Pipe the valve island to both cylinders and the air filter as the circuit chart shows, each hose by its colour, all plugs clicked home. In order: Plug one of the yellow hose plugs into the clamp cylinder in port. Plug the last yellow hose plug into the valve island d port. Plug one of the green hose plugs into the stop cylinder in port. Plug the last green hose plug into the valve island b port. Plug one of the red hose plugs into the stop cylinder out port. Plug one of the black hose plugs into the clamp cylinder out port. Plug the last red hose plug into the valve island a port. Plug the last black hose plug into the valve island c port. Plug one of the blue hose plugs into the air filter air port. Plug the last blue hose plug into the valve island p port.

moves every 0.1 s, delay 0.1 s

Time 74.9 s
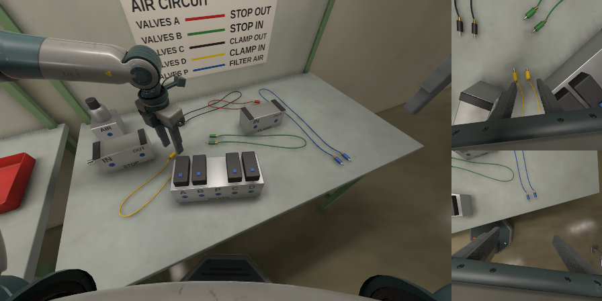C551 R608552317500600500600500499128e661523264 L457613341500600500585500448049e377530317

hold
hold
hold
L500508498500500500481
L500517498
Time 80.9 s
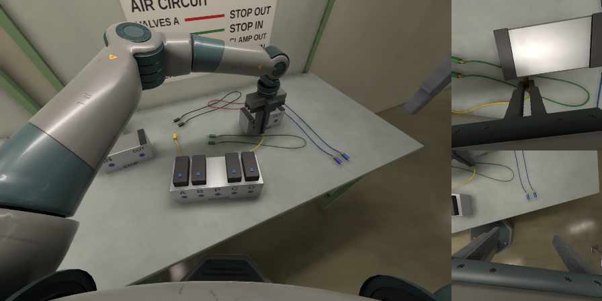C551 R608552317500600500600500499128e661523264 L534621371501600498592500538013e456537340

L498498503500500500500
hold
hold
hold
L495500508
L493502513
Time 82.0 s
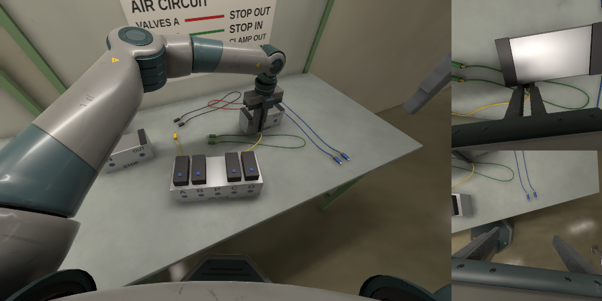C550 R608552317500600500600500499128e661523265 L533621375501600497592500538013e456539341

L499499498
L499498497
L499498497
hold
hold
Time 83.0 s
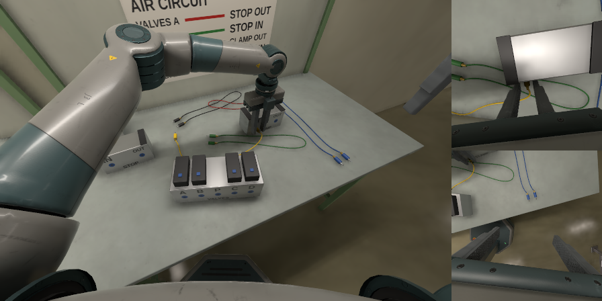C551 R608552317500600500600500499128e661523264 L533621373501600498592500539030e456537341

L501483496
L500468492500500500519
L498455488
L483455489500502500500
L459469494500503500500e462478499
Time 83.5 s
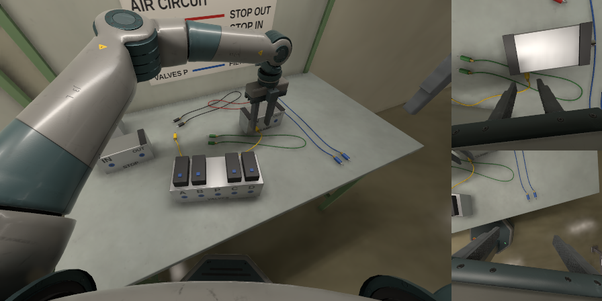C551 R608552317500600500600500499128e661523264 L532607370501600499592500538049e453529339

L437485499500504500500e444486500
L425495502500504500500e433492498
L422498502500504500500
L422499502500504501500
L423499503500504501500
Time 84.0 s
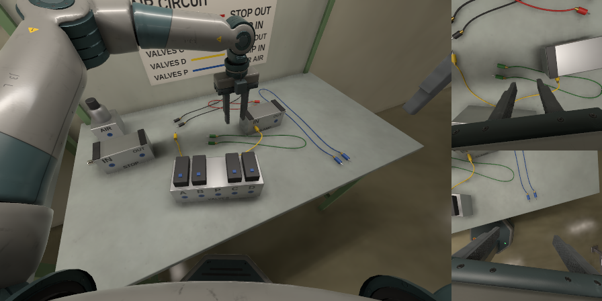C551 R608552317500600500600500499128e661523264 L506604371501600499594499533049e431525338

L423499503500504501500
L422499503500504501500e438501481
L422499503500504501500
L423500503500504501500
L424502503500504501500
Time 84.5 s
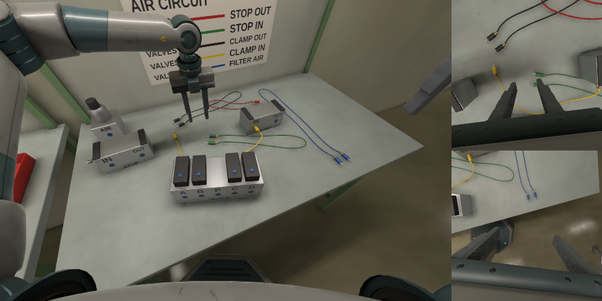C551 R608552317500600500600500499128e661523264 L469604372500600500596500527049e396526329

L433510503500503500500
L448522502500503500500e466515483
L466530501
L483530500
L493522499
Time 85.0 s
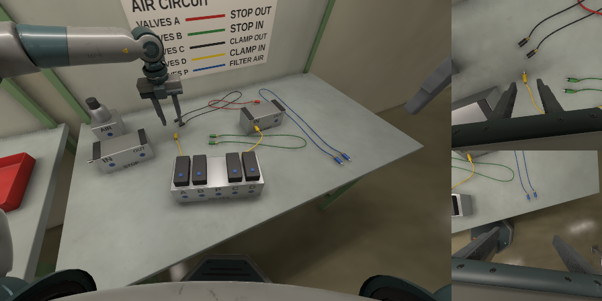C550 R608552317500600500600500499128e662523264 L449611373501600500597499523049e383531322

hold
L499503499
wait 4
L500499499
hold
hold
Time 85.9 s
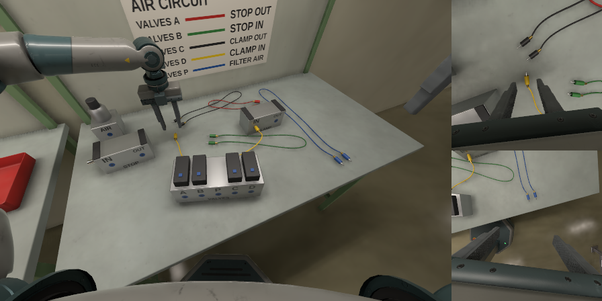C551 R608552317500600500600500499128e661523264 L448616373500600500597500523049e382534322

L500508498500501500481
L500518496500502500500
L500526495
L500528495500502500500
L500526495500502500500
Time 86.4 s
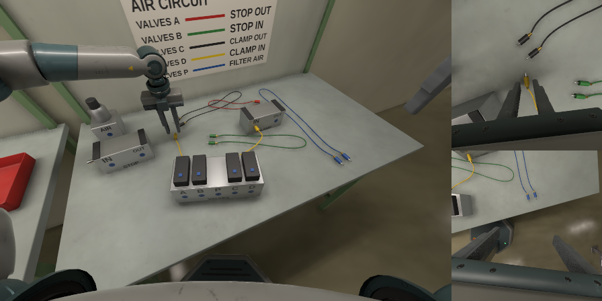C551 R608552317500600500600500499128e661523264 L448623372500600500598500521030e382538322

L500522495500502500500
L500513497
L500506498501501500500
hold
L499499499500500500471
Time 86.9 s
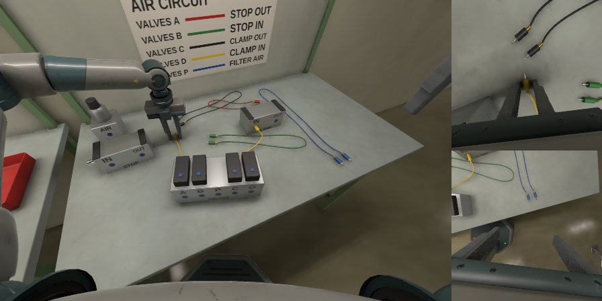C551 R608552317500600500600500499128e661523264 L449630371500600500598500519030e382541323

L499499499
hold
hold
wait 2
L499487499e500491499
L499473499e500484498
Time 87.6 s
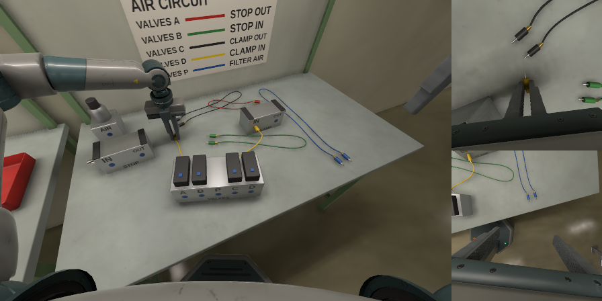C551 R608552317500600500600500499128e661523264 L449629371500600500598500519013e382540323

L499454500e500475496
L502444498e502472496
L511441492
L523447483500501500500
L537465474
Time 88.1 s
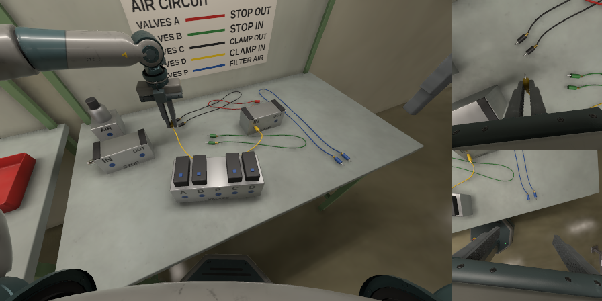C551 R608552317500600500600500499128e661523264 L451609370500600500598500519013e382531321

L548482467
L555494465499502500500e533489517
L558498466e540489519
L560499469
L562500473500501499500
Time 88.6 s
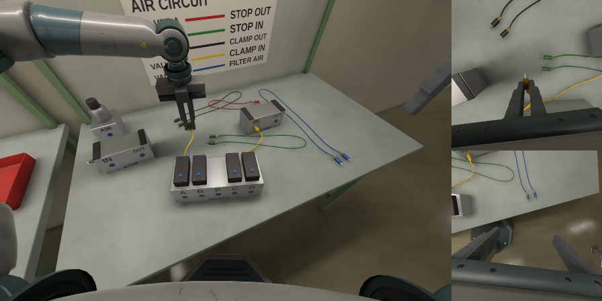C551 R608552317500600500600500499128e661523264 L473603357499600500599501517013e393523326

L564500479500501499500
L565500483e558497519
L566499487500501499500e561496516
L566499488500502499500e563497513
L566499489
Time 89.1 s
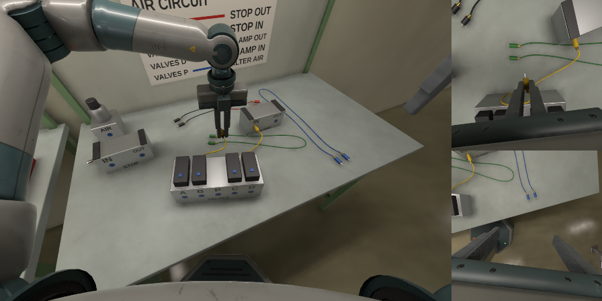C551 R608552317500600500600500499128e661523264 L504603349499600500599501515013e422520336

L566499488
L563499483500501499500
L558499476
L545499472501501499500
L532499472501501499500
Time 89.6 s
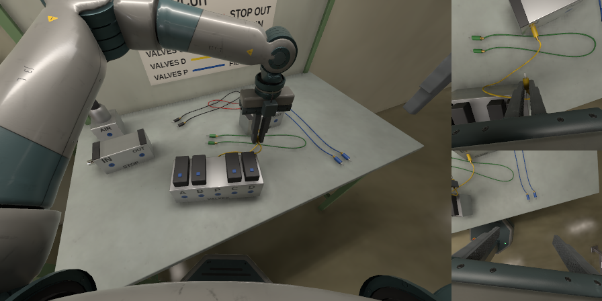C551 R608552317500600500600500499128e661523264 L531603341499600499599501514013e447520338

L519499476
L511499480e516495497
L510499474499501500500
L511499463
L509499448500501500500
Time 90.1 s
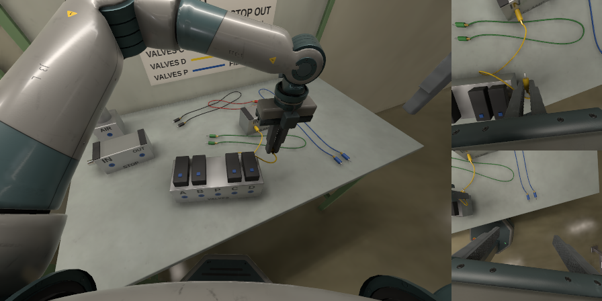C551 R608552317500600500600500499128e661523264 L538603332500600500599500513013e454519336

L503499439500501500500
L495499434
L488499434499502500500e511487493
L479499441
L474499450
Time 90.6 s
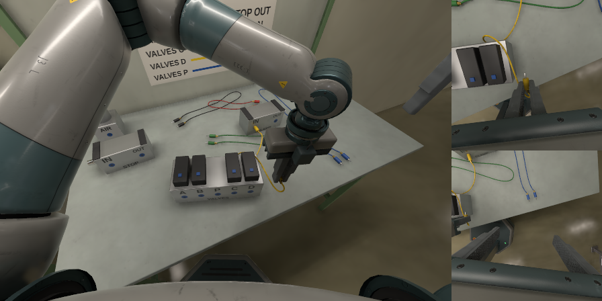C550 R608552317500600500600500499128e661523264 L537603303500600501599500510013e461512333

L475499465
L479499477
L480501484499501500500
L478506486
L477517491
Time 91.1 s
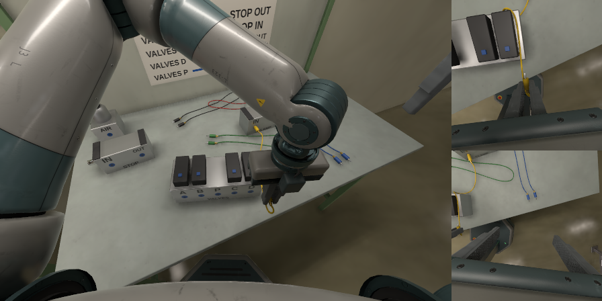C550 R608552317500600500600500499128e661523264 L528603293500600500600500510013e458510333

L478528496
L485534504e495521509
L491535509e497523509
L496532511e500521507
L498527509
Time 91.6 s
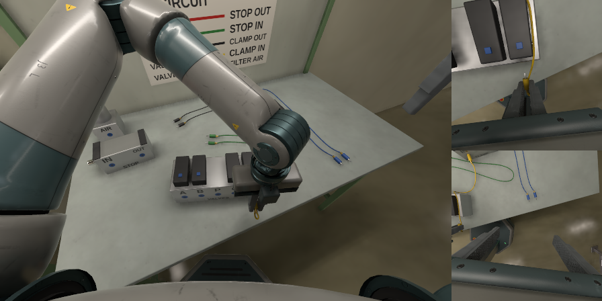C550 R608552317500600500600500499128e661523264 L521616293500600499600500509013e455516336

L498517506
hold
L499502500
hold
hold
hold
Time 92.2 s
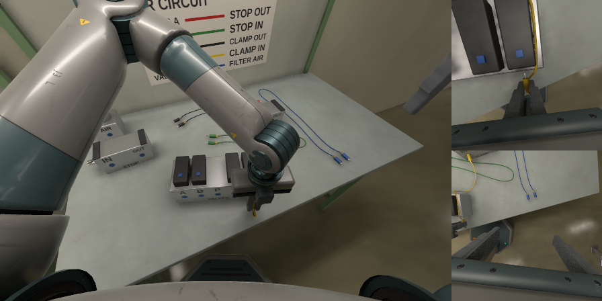C550 R608552317500600500600500499128e661523264 L521621296500600500600500509013e455521337

L500499502
L501499505
L501499507
L500499507
L499499506
L499499505
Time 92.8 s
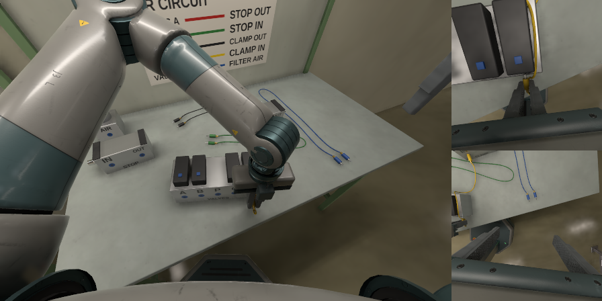C550 R608552317500600500600500499128e661523264 L522621298500600499600500509013e453522338

L499499506
L499499506
L499499506
hold
hold
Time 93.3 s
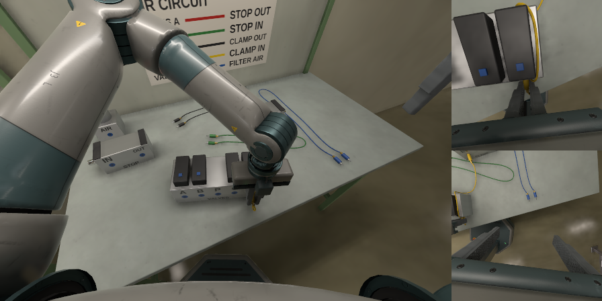C550 R608552317500600500600500499128e661523264 L521621300500600499600500509013e452522338

hold
hold
L499500507
L499501512
L498501514
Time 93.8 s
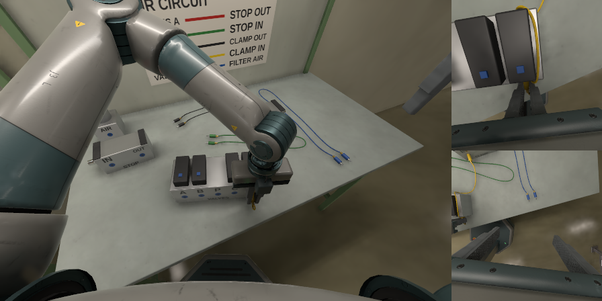C550 R608552317500600500600500499128e661523264 L521621301500600499600500509013e451523338

hold
L499501509
L499501507
L500500503
L500500499
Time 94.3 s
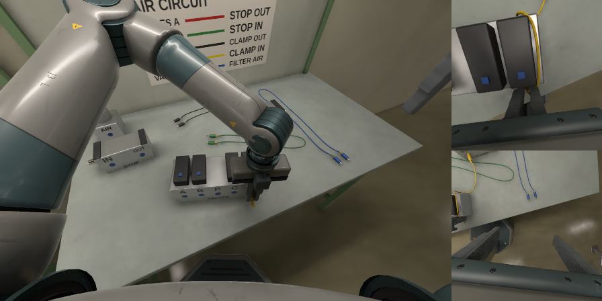C550 R608552318500600500600500499128e661523265 L521621303500600498600500509013e450523339

L500500498
hold
hold
hold
L500499498500500500517
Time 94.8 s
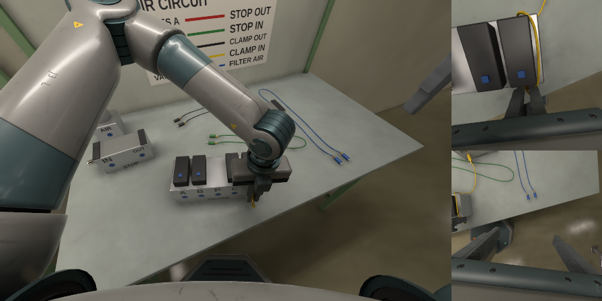C550 R608552317500600500600500499128e661523264 L521621302500600500600500509013e451522338

hold
hold
hold
L499494499
L499485499
L499472499
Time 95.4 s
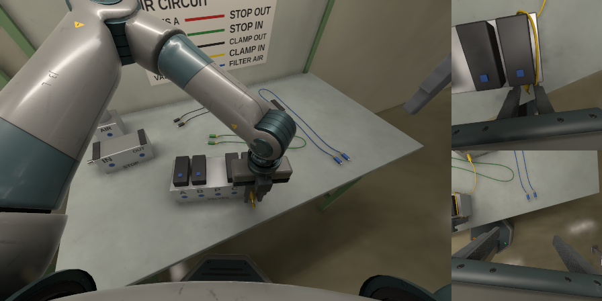C550 R608552317500600500600500499128e661523264 L521621302500600499600500509030e451522338

L499460498e493472491
L499451495500500500540
L500446491
L500447486
L500450483
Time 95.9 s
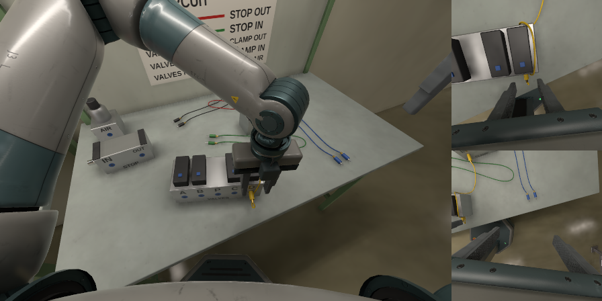C550 R608552317500600500600500499128e661523264 L521602300500600500600500510070e447508333

L500458483
L500468486e500480490
L500480491
L500490495
hold
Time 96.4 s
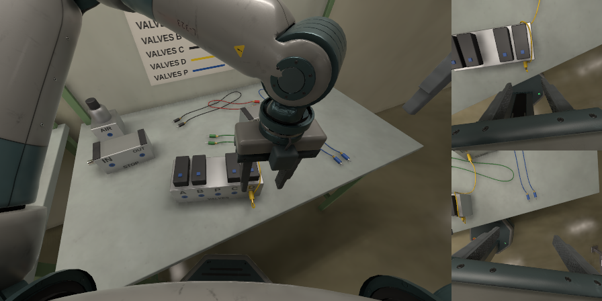C550 R608552317500600500600500499128e661523264 L522587295500600500600500510070e447500329

hold
hold
B500500504
B500499517
B500498534
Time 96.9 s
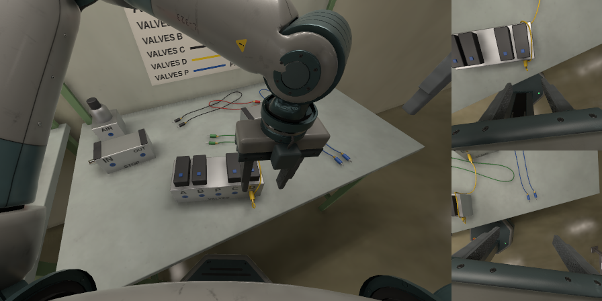C550 R608552317500600500600500499128e661523264 L522586295500600499600500510070e447499329

B500497549
B499497559
B499497565
B500497565
B500497559
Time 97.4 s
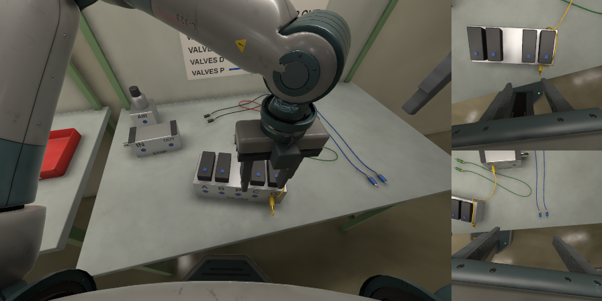C550 R608552317500600500600500499128e661523264 L522586295500600499600500510070e447499329

B500497549
B500498534
B500499517
hold
hold
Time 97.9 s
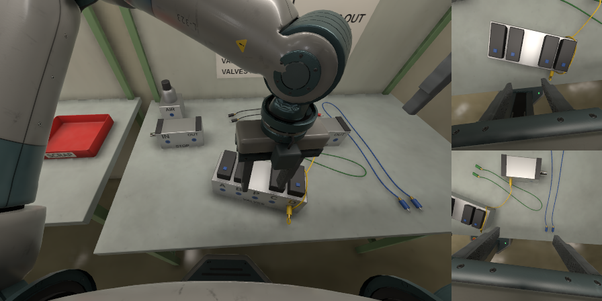C551 R608552317500600500600500499128e661523264 L522587295500600499600500510070e447499329

hold
hold
L501501509500496500478
L503503519500491500500
L507507534500484499500
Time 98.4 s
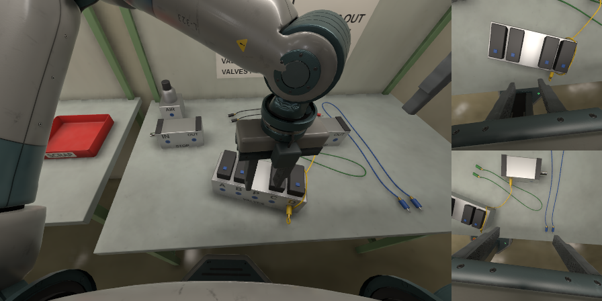C550 R608552317500600500600500499128e661523264 L522587296500600499599500512048e447500329

L509509546501479499500
L511512559501473500500e497512506
L513513568501470500500e501513506
L514514573501467500500e505514507
L514515575501467500500e509516507
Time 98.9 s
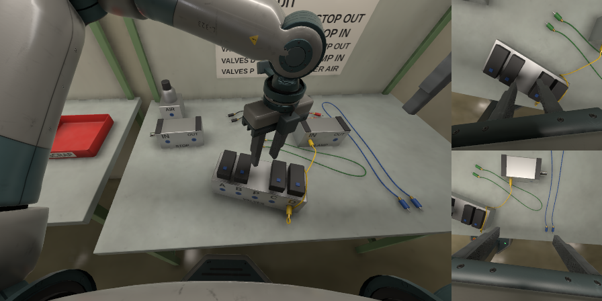C550 R608552317500600500600500499128e661523264 L527592320500600499588501547048e445504332

L514515575501466500500
L514516574502466500500
L514521568502468500500
L511528558502470500500
L508536542502475499500
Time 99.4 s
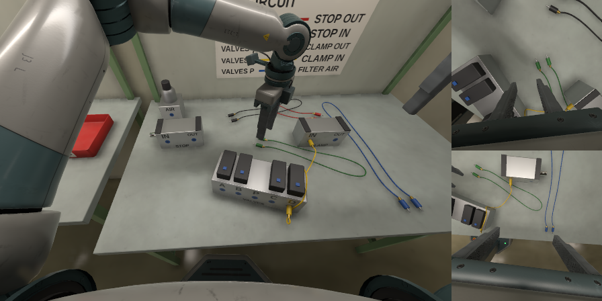C551 R608552317500600500600500499128e661523264 L534601354499600499551502586048e453515335

L505539526502481499500
L502536512502487499500
L501528504501492500500
L500516500501496500500
L500507499
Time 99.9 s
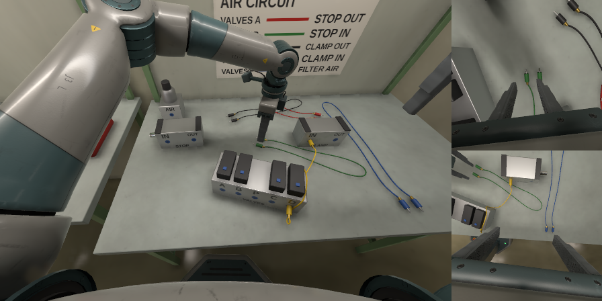C551 R608552317500600500600500499128e661523264 L535615361499600500533501594048e457524338

hold
L499500499
hold
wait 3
L498498499e502498499
hold
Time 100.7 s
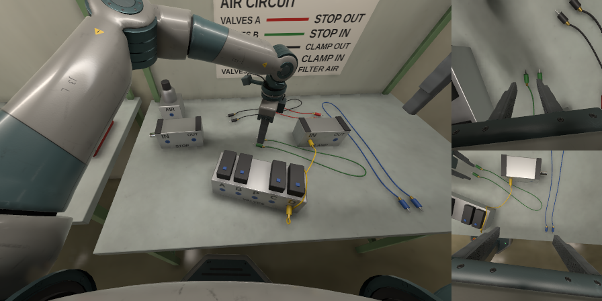C551 R608552317500600500600500499128e661523264 L535616361500600500533500595048e457524338

hold
hold
hold
L500508499500501500482
L500517498500502499500
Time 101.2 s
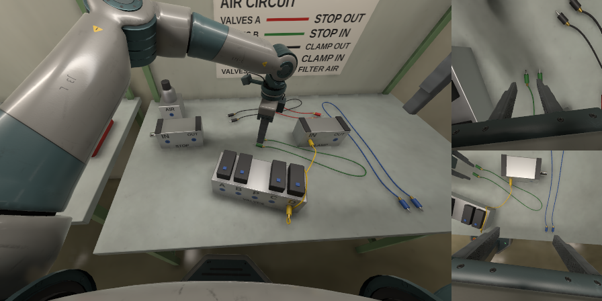C551 R608552317500600500600500499128e661523264 L535616361500600500533500594042e457523337

L501526498500503499500
L500529498500504500500
L500526498500504500500
L501521498500504500500
L500512499
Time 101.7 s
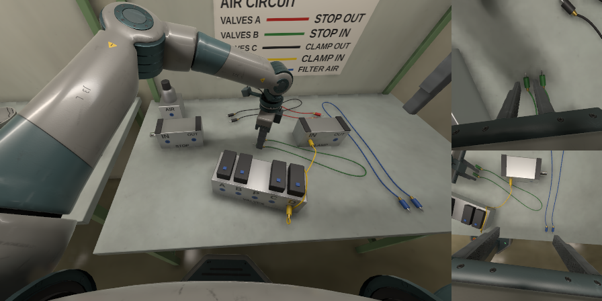C551 R608552317500600500600500499128e661523264 L536628360500600499538500593030e458531339

L499506499
hold
L499499499501500500470
hold
hold
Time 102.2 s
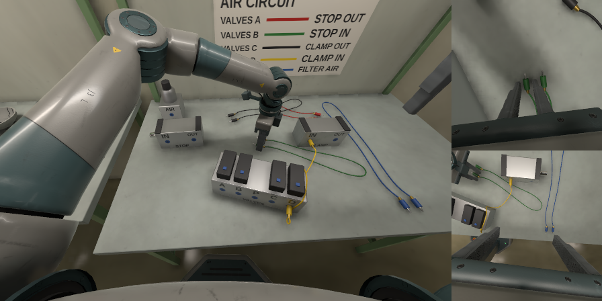C551 R608552317500600500600500499128e661523264 L536630360500600500539500592013e459532339

hold
L499499499
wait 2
L499487499
L498474499
L493459498500502500500
L484454495500505500500
